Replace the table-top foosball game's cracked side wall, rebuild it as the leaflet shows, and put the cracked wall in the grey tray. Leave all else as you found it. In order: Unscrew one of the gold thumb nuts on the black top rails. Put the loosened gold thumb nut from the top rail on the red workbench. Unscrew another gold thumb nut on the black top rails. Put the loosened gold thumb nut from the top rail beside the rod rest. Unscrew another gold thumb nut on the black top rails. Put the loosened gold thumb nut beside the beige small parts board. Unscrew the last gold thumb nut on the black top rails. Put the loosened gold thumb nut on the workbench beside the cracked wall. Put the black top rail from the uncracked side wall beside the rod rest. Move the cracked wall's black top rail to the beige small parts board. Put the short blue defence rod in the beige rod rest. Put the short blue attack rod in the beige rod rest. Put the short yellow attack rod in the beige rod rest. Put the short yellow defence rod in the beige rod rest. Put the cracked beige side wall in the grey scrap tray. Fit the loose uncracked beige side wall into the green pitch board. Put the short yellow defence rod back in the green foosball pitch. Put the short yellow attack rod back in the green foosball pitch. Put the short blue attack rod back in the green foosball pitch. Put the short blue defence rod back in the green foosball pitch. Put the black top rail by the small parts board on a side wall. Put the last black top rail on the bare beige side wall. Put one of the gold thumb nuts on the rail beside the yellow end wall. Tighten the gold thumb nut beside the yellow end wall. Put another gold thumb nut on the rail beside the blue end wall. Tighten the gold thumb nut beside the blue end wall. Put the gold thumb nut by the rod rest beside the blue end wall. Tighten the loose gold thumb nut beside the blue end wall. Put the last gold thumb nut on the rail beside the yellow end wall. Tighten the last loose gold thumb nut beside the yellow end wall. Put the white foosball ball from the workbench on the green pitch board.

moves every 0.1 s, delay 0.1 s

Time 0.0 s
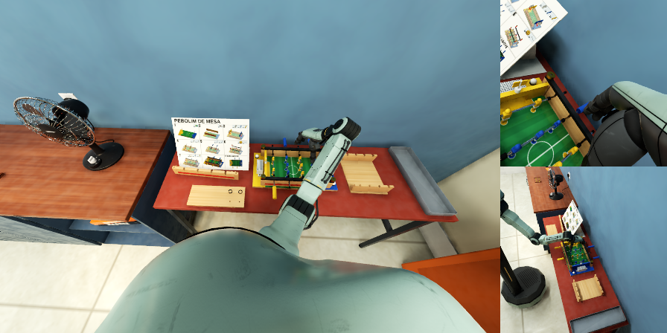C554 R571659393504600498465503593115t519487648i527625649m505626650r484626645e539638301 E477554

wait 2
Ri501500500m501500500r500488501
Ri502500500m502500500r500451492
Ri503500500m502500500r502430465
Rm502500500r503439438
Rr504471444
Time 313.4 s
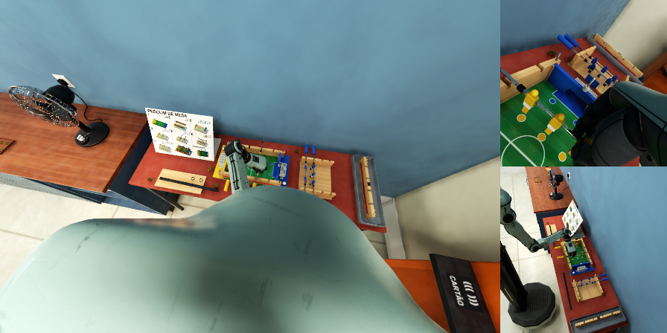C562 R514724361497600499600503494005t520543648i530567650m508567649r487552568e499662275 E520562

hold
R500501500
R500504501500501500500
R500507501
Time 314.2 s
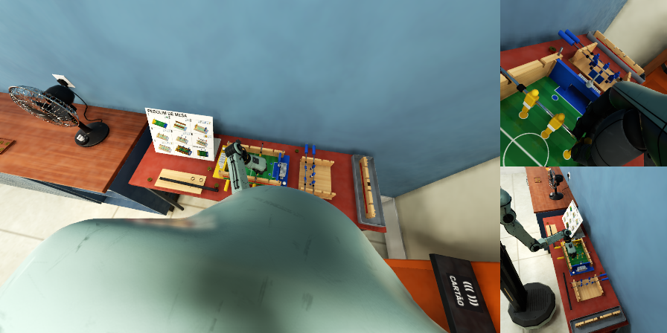C562 R513729361497600499600503493005t520543648i530567650m508567649r487552568e498661276 E520562

R499505500t500504499i500498499m500498499
Rt500499500i500501500m500501500
hold
R500500501t500499500i499500500
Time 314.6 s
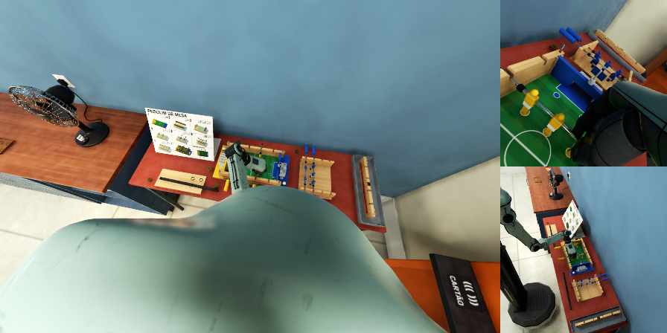C562 R513731361497600499600503493008t520541649i531569650m508569650r487552568e498661276 E520562

Rt500499500i500501500m500500499
Rt500497500i500503500m500503500
Rt500493500i500509500m500508500r500498503
Rm500508500r500497507
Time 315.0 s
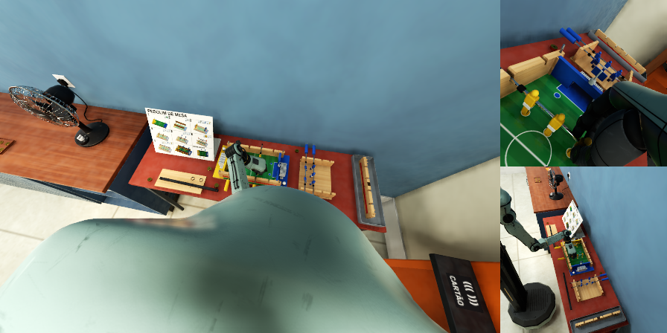C562 R513731361497600499600503493015t520538649i531572650m508572650r487552568e498661277 E520562

Rt500497500i500505500m500505500r500497508
R500498499r500498508
R500491499
R500483499r500500503
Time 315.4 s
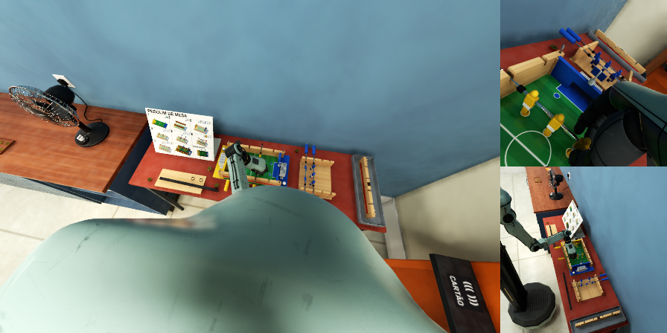C562 R513729361497600499600503493023t520535649i531577650m508577650r487548578e498661276 E520562

R500476499
R500470499r500500501
R500460499
R501452500
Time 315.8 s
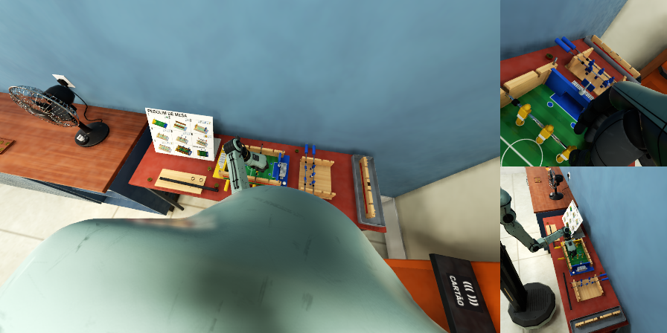C562 R513715361497600500600503493023t520535649i531577650m508577650r487548579e498661275 E520562

R510451501
R521456502
R537470503499502502500
R549484505499503503500
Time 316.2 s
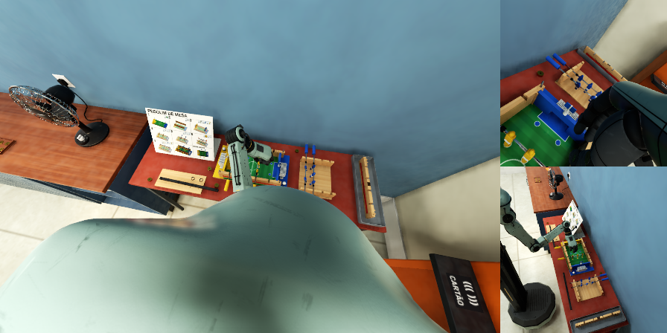C562 R522697362496600499600504492023t520535649i531577650m508577650r487548579e501661277 E520562

R554494505500503503500
R555499505500503503500
R555501505500502503500
R555501506500502502500
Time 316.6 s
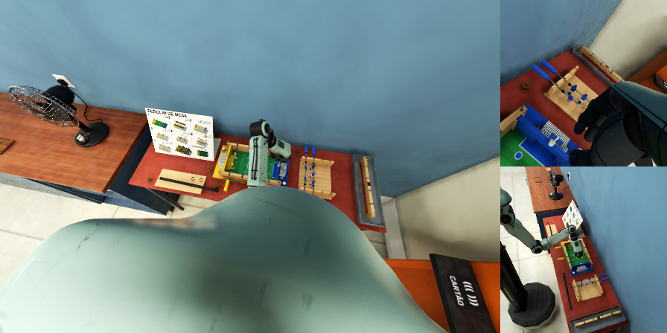C562 R546695364489599499599510488023t520535649i531577650m508577650r487548579e509659281 E520562

R555501505501503502500
R555501504501503502500
R555501504500502502500
R555500505500502502500
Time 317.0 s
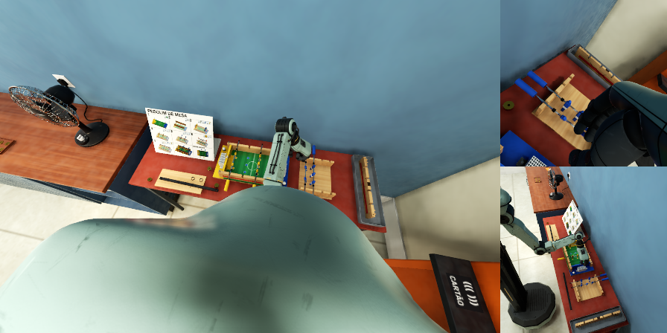C562 R570696366485599499598515484023t520535649i531577650m508577650r487548579e519656287 E520562

R555500505501503502500
R555500505501503502500
R550501505501503502500
R544504504501503502500
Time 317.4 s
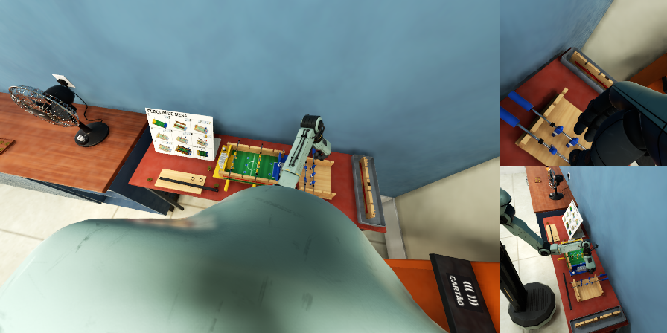C562 R593696368480598501596519480023t520535649i531577650m508577650r487548579e531649294 E520562

R532510503
R518513502
R507509501500500499500
hold
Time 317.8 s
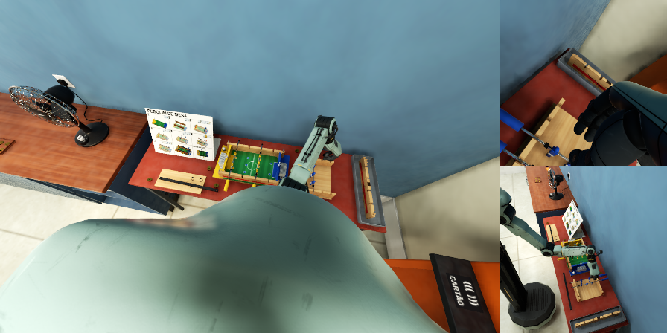C562 R602700369479598501596521479023t520535649i531577650m508577650r487548580e536646297 E520562

hold
R500501500
hold
R500505500e500505500
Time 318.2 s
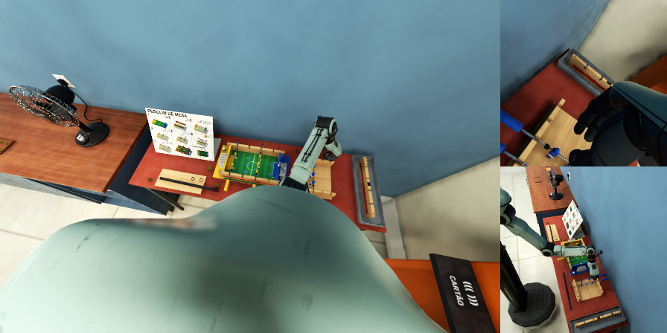C562 R603700369480598501596520479023t520535649i531577650m508577650r487548580e536646297 E520562

R499513500e500514500
R499521500e500520500
R500524500e500521500
R501524500e500520500
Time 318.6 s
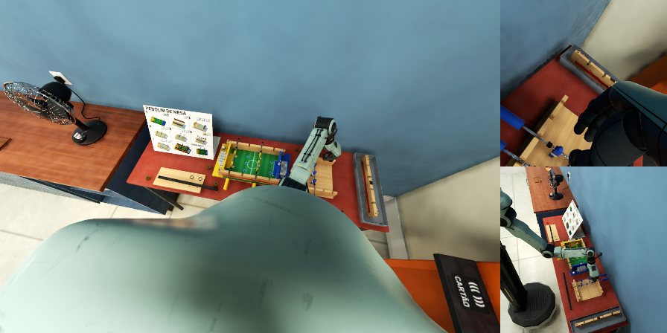C562 R602702369480598501596520479023t520535649i531577650m508577650r487548580e536646297 E520562

R500521500e500520500
R500514500e500520500
Re500512500
R500500500
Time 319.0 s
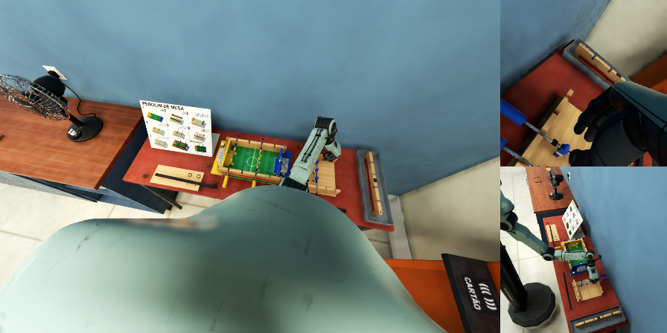C562 R603700369480598501596520479023t520535649i531577650m508577650r487548580e536646297 E520562

hold
hold
hold
R501510500
R503518500
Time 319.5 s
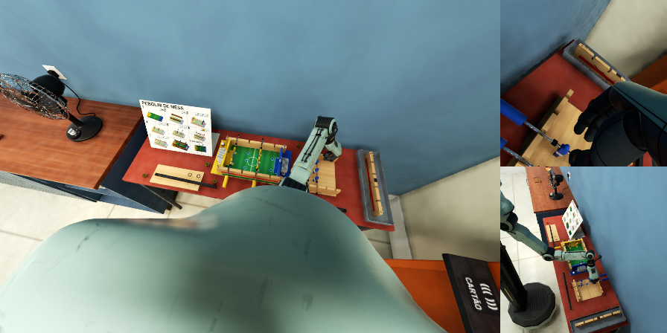C562 R603701369480598501596520479023t520535649i531577650m508577650r487548579e536646297 E520562

R503521500500501500500
R503519500
R501512500
hold
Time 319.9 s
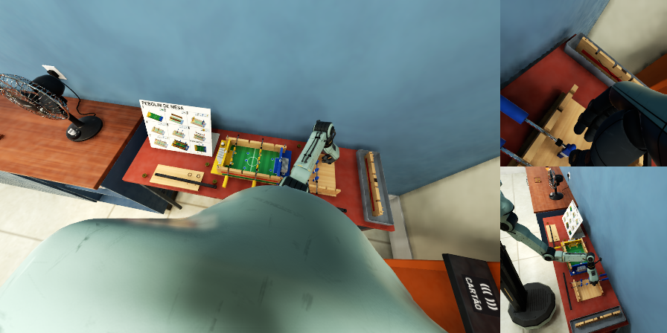C562 R604710369479598501595520478023t520535649i531577650m508577650r487548580e537645298 E520562

hold
hold
R499506500
R498513500
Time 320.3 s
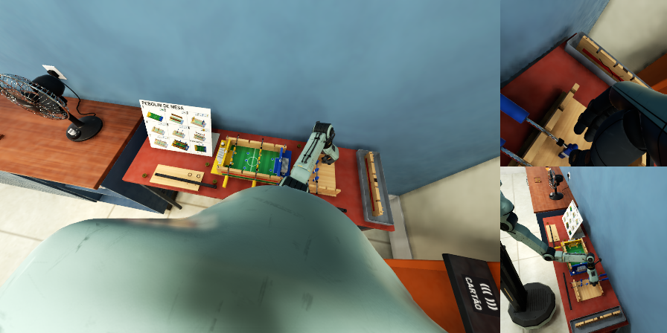C562 R604710369480598501596520478023t520535649i531577650m508577650r487548580e537645298 E520562

R497516500
R497515501
R497512500
R498508500
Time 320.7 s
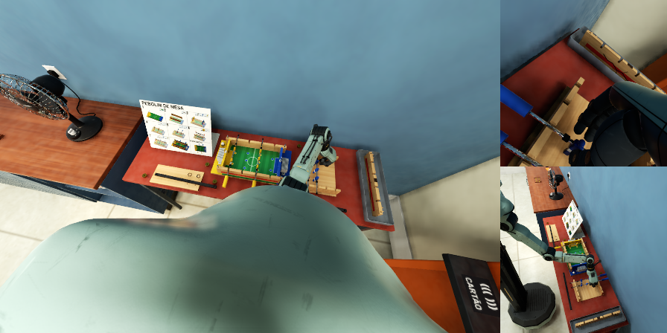C562 R602717369479598501596520478023t520535649i531577650m508577650r487548580e537645298 E520562

R499505499
hold
hold
Rt500501500i500497500m500499500
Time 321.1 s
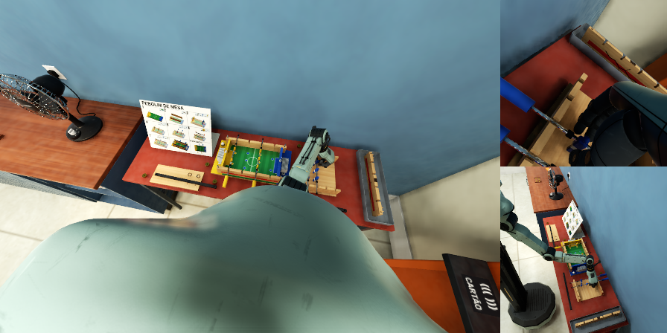C562 R602718369480598501596520478023t520535649i531577650m508577650r487548580e536645298 E520562

Rt500505500i500494500m500495500
Ri500494500
Ri500494500m500495500
Rt500504500i500494500m500495500
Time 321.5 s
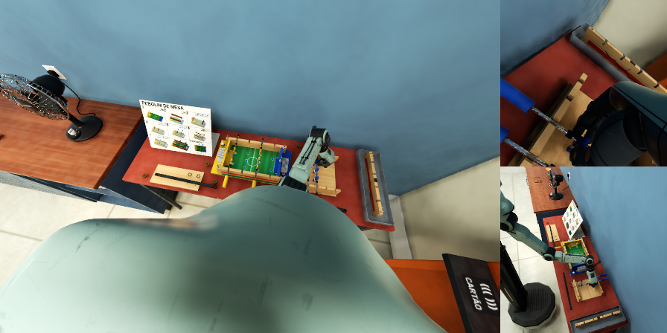C562 R602718369480598501596520478013t520540649i531571650m508572650r487548580e536645298 E520562

Rt499504500i500498499m501495500
Rt499504500m500495500
Rt500502499i499495499m500498499
Rt501509497i499491498m499496497r500500498
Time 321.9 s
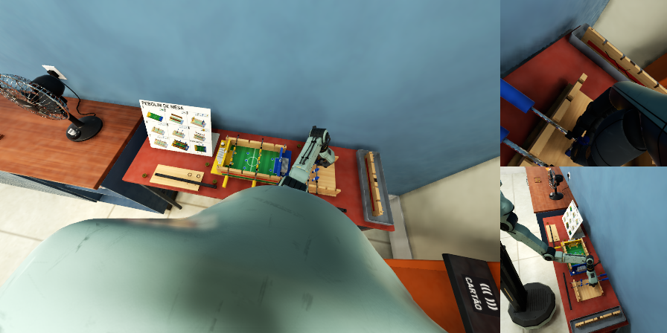C562 R602718369480598501596520478009t520542649i531570650m508570651r487548580e536645298 E520562

Rt501513495i499490497m500494496r500500496
hold
Rt501514496m500494498r500500496
Rr500500497
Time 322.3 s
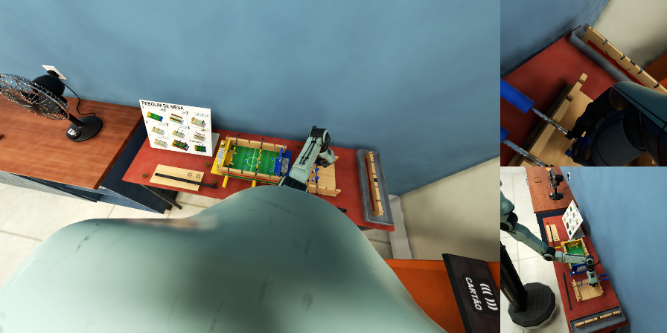C562 R602718369480598501596520478007t520543648i532568650m508569649r487548575e536645298 E520562

Rt502514496i498491498r500500497
Ri497491497m499493497r500501497
R500499500t502515495i497490497r500501497
R500495500r500501497
